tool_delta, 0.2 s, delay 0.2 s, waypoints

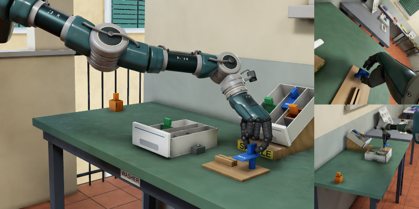R 263 320 1045, 0 100 0, 64 0 -77, 25, tips 15 26 125, 24 66 125, 7 66 125, -10 40 66, -21 39 60. Base. Camera 395, 0 20 98, 100 -2 0

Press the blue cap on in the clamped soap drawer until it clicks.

R500500500499500500485t500508500i500492500m500492500r500501500l500500500
